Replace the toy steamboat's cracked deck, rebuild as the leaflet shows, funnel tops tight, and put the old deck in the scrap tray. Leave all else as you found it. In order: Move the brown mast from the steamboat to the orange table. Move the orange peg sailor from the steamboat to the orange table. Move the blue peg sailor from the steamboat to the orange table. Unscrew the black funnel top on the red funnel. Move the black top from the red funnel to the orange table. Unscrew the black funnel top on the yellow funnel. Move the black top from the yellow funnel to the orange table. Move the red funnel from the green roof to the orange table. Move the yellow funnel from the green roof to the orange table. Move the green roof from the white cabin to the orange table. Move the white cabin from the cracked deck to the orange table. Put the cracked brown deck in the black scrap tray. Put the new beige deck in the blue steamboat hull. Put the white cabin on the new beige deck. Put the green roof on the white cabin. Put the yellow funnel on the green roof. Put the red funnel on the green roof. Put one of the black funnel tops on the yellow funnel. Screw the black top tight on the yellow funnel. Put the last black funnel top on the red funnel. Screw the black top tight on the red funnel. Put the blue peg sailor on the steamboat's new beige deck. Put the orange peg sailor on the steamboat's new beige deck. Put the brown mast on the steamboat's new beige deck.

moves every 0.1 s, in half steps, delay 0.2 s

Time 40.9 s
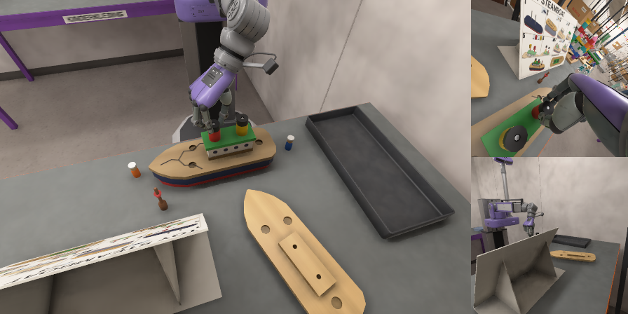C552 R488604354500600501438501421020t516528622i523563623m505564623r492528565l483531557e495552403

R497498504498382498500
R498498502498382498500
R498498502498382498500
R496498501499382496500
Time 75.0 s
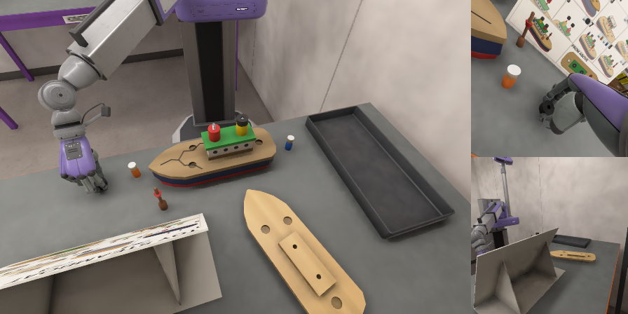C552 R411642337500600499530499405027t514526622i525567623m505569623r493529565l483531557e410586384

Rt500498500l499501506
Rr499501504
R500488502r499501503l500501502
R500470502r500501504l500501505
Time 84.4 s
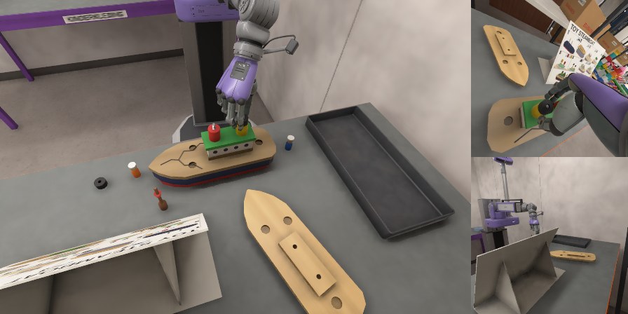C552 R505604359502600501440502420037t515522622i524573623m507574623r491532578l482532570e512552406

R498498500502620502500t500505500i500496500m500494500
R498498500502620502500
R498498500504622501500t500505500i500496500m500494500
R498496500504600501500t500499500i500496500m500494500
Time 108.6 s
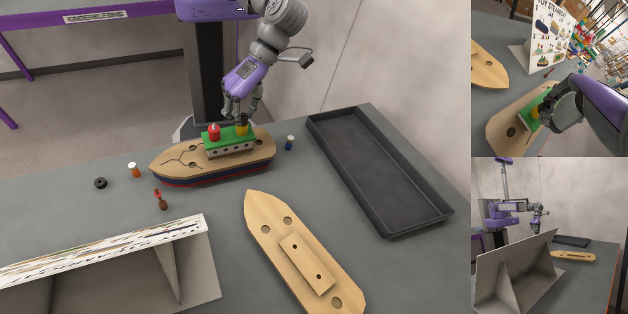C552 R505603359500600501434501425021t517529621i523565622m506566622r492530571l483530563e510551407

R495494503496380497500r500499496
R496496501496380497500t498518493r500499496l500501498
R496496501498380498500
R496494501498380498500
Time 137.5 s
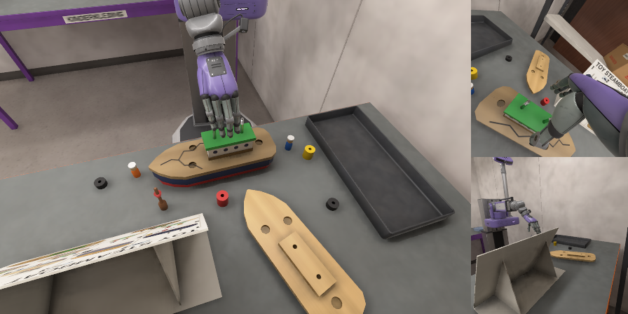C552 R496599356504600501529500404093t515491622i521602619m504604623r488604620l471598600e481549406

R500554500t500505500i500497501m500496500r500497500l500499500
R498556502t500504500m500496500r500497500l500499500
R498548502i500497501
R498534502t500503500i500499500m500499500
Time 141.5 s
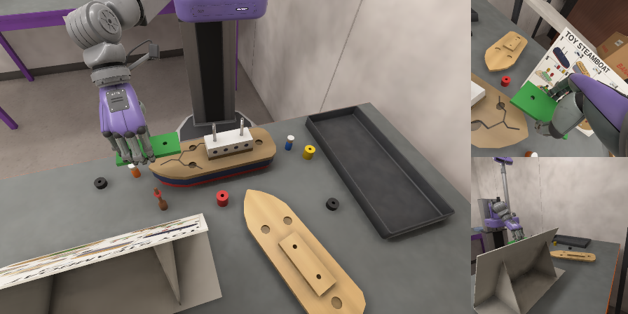C552 R449603331505600502530501405053t516512623i521580623m504580623r488580619l472576607e441552380

R418564456
R427572462
R440584470
R451594476
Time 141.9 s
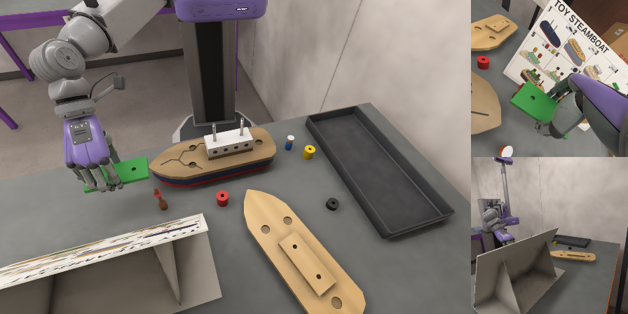C552 R432616322505600502530501405053t515513622i521580623m504580623r487580619l472576607e426563370

R466596484
R479588491
R492568497
R498544500
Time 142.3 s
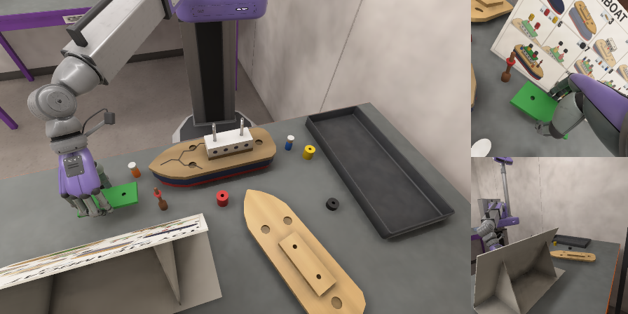C552 R425635318505600502530501405053t515513622i521580623m504580623r487580619l472576607e419580366

R502520502
hold
hold
hold
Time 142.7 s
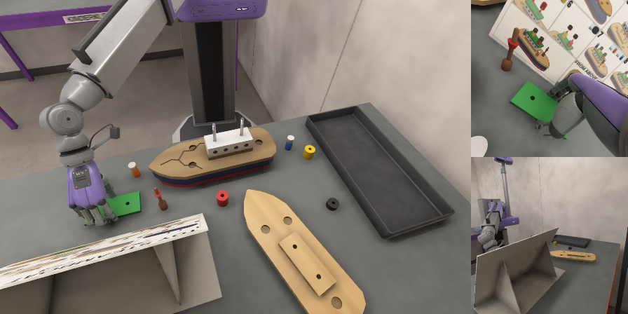C552 R425642318504600502530500405053t515513622i521580623m504580623r487580619l472576607e419586366

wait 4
R502498502
Rt497518496m501492498
hold
hold
hold
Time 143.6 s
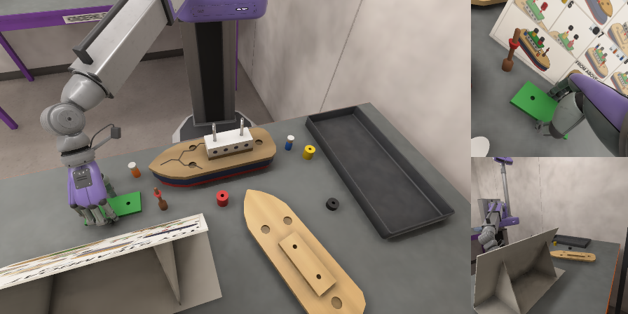C552 R425641318504600502530500405053t515513622i521580623m504580623r487580619l472576607e419586366

R500498500502500500500t499514498i500491500m500494499r500497500
R500500500t500505500i500497500m500498500r500499500
Rt500499500i500501500m500501500r500501500
Rl500501500
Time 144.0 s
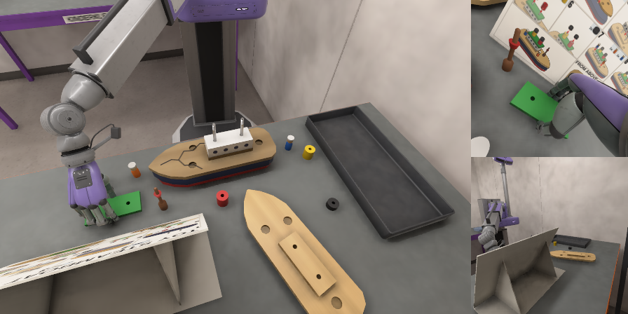C552 R425642318504600503530501405053t514512623i521580623m504581623r487581619l472576607e419585365

Ri500501500m500501500r500501500l500502500
Rt500499500i500501500m500501500r500501500
Rt500497500i500503500m500503500r500503500l500504499
Rt500494499i500506500m500508500r500506500l500508498
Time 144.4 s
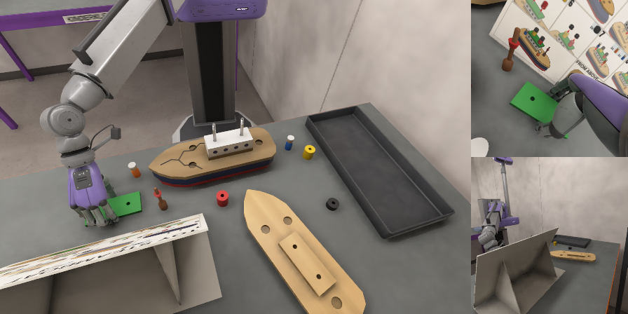C552 R425642318504600503530501405057t514510623i521582623m504582623r487582619l472577607e420586365

Rt501492499i500509499m500511499r500509500l501509498
Ri500508499m500509500r500508500l500512496
Rt501497500m500504500
hold
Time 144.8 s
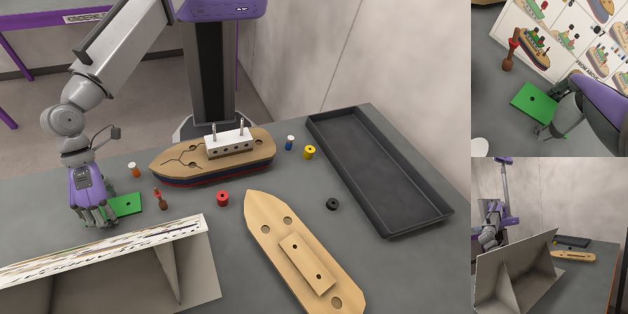C552 R425642318504600503530501405074t515503622i521590622m504592623r487591619l473587605e419586365

R502488502
R502472502
R509446508
R522424514500500502500
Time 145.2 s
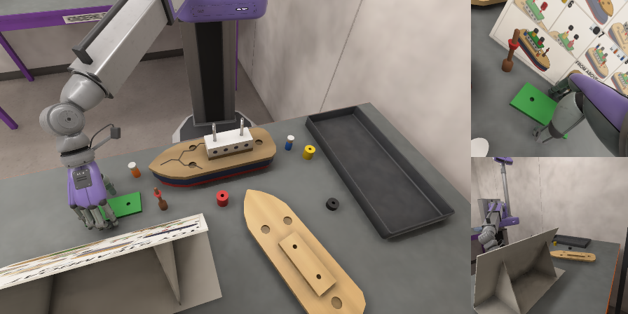C552 R425639318504600503530501405076t515502622i521593622m504593623r487593619l472592603e420584365

R541412525
R557414534
R572420542t500504500i500496501m500497500r500497500l500498501
R580430545500500500500i500494501m500499500
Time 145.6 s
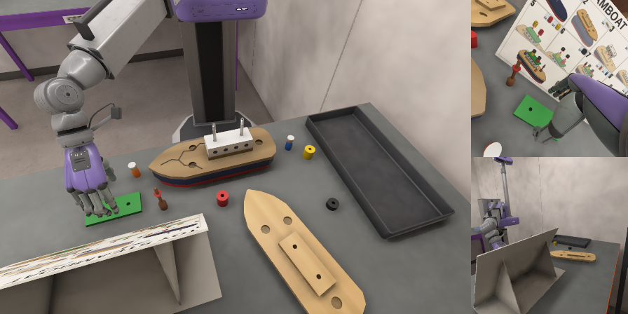C552 R432624322503600502530501405076t515502622i521593622m504593623r487593619l472592603e427570370

R583436548500500502500t500510500i500492501m500498500
R585442548t500501500i500501500m500498500
R589448551t500502500i500499500
R591450551498500500500t500497500i500503500
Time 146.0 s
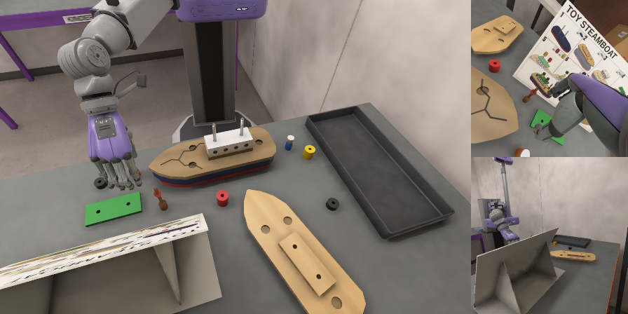C552 R449611331502600502530501404065t515509622i521586623m504591623r487590619l472590604e442559380

R591454551
R591456551
R591460551500500500500
R593460553500500502500
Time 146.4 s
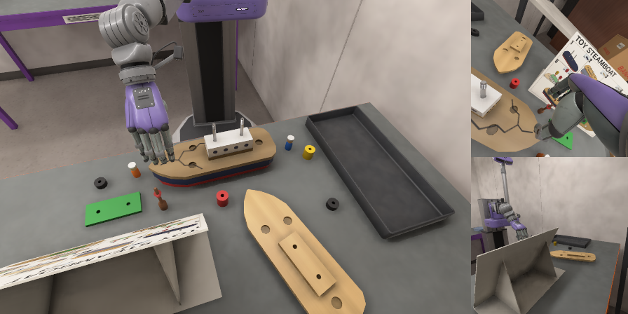C552 R467602341501600501529500404068t515506622i521589623m504590623r487590619l472590604e458551391

R595464554
R595470554
R587484551500500500500
R570506542
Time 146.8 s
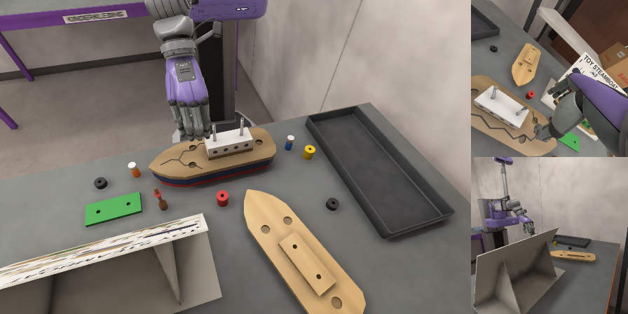C552 R486595351500600500529500404068t515506622i521589623m504590623r487590619l472590604e474545401

R546520528
R522522514
R505516505
hold
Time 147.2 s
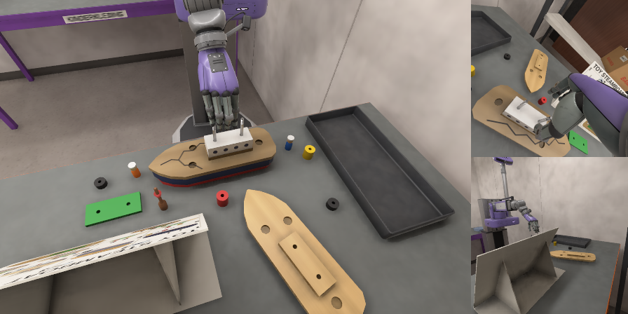C552 R497597357499600500529500404068t515506622i521589623m504590623r487590619l472590604e483547407

hold
hold
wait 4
R498500500
hold
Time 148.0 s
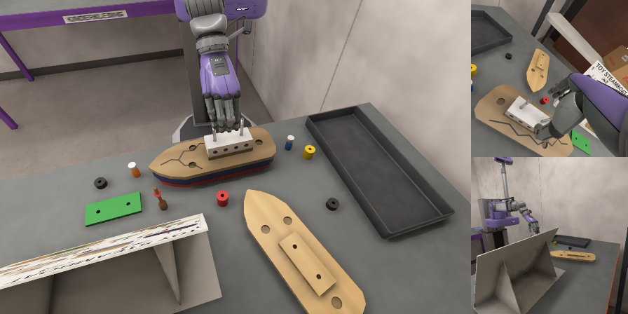C552 R497599357500600500529500404068t515506622i521589623m504590623r487590619l472590604e483548407

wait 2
R496514499
R496532499498500500500
R496552499
R498564500
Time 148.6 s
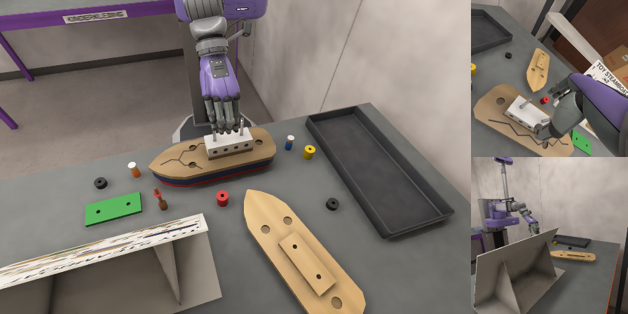C552 R496602356500600500529500404068t515506622i521589623m504590623r487590619l472590604e483551407

R498566500
R500558502
R500544502
R500530502t500502500i500499500m500498500r500498500l500499501
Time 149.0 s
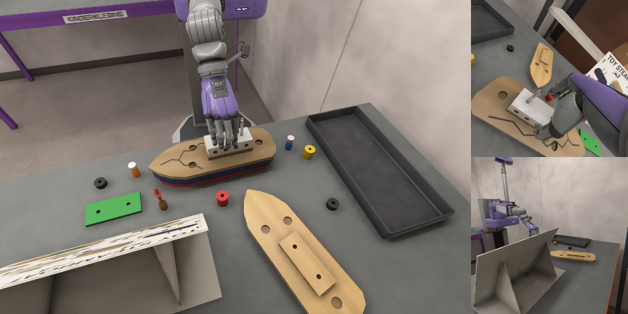C552 R496614356500600500529500404068t515506622i521589623m504590623r487590619l472590604e483561407

R498516502t500505500i500495500m500495500r500494500l500496501
R498506502i500495500
Ri500494500m500495500r500495500l500497501
Ri500494500m500495500r500495500l500501500
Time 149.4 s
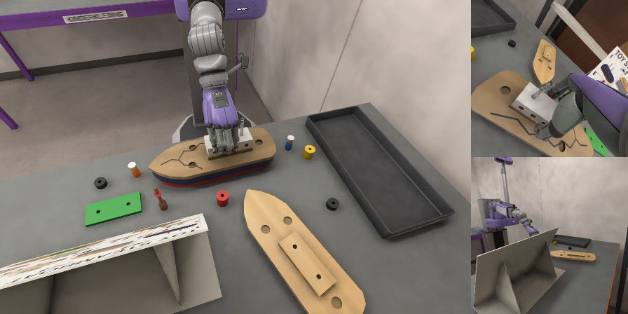C552 R496619356500600500529500404061t515510622i521585623m504586623r487585619l472587605e483565407

Rt500501500i500494500m500495500r500495500l500501500
Rt500502500i500494500m500495500r500495500l500498501
Rt500503500i500494500m500495500r500495500l500496501
Rt500504500i500495500m500495500r500495500l500496501
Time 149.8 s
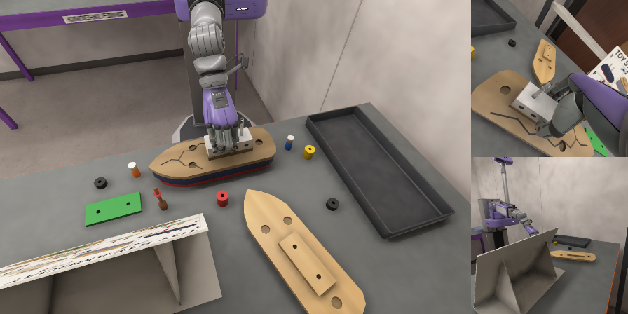C552 R496619356500600500529500404053t515512622i521578623m504580623r487580619l472587605e483565407

Rt500504500i499500500m500495500r500495500l500496501
Rt500504500i500501500m500495500r500495500l500499500
Rt500499500i500499500m500499500r501500500l500499500
Rt500507499i500495500m500498499r500499500l500496501
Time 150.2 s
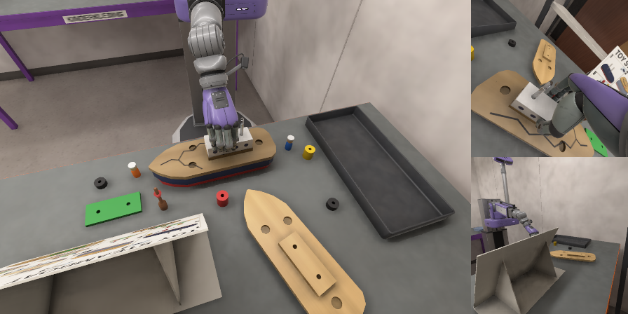C552 R496619356500600500529500404046t515515622i521577623m504576623r487575620l472582606e483565407

Rt501516497i500490499m500495498r500497500l500493502
Rt501522495i500488499m500493498l501491502
Rt501520495r500496499
R500490502t501521495i500487498m500491498r500495499l500494500
R500472502
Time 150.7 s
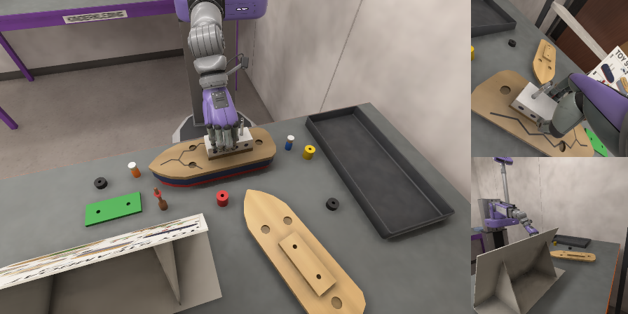C552 R496619356500600500529500404043t515517622i521575623m504575623r487575620l472575608e483565407

R498454502r500496499l500498500
R498442502i499487498
R498438502
R500436502
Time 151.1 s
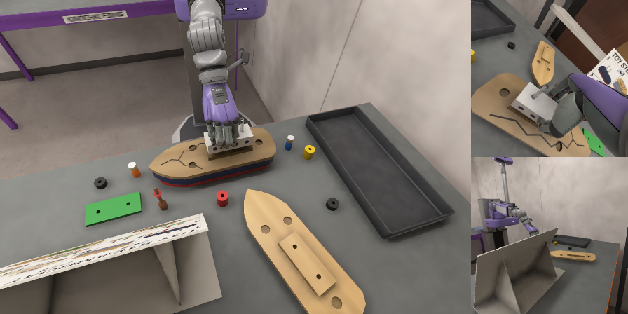C552 R496613356500600500529500404043t515517622i521574623m504575623r487575619l472570608e483559407

R500436502
R498436502
R498436502
R500434500
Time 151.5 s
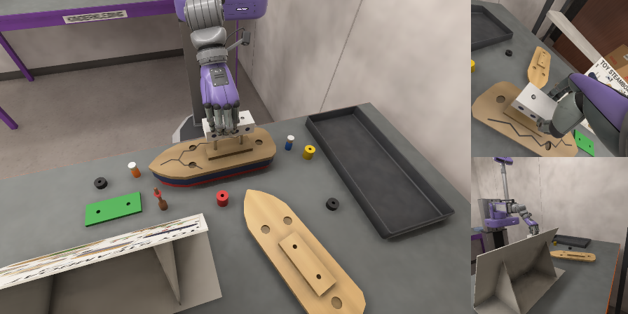C552 R496601356500600500529500404043t515517622i521574623m504575623r487575619l473570608e483549407

R519444495
R553462486
R580492479
R594524473
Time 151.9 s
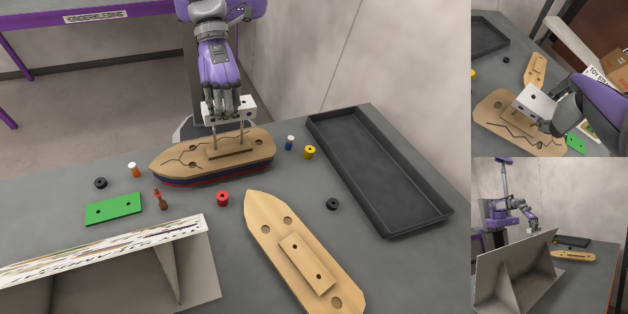C552 R499590355500600500529500404043t516517622i521574623m504574623r487575619l473570608e486541405

R596548473
R591558474500498500500
R589564476
R585568475
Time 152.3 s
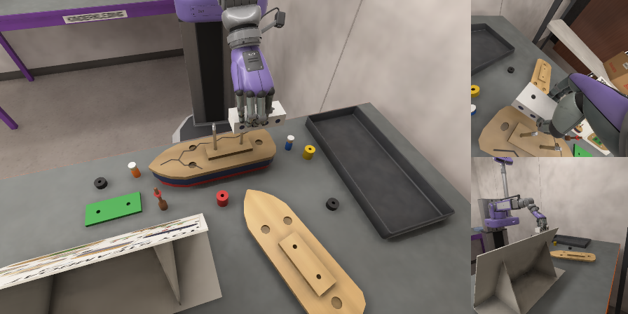C552 R517595350499600500529500404043t516517622i521574623m504574623r487574619l473570608e502547399

R583574477
R576578480
R568584483
R561592484
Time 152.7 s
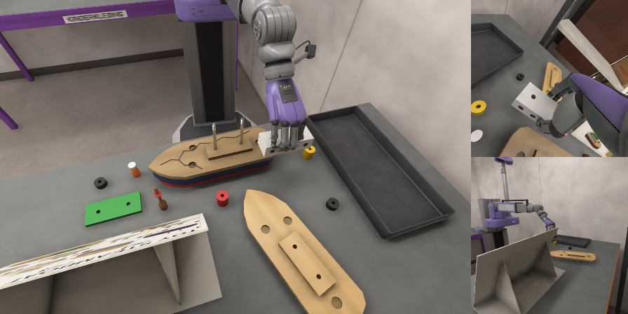C552 R535610344499600500530501405043t516517622i521574623m504574623r487574619l473570608e517559393

R545592487
R528586492
R512568498
R502544500
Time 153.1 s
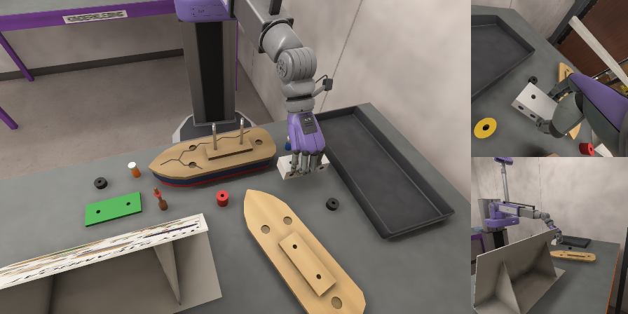C552 R546628341499600500530501405043t516517622i521574623m504574623r487574619l473570608e525575389

R498522502t500522494r501498500
hold
hold
hold
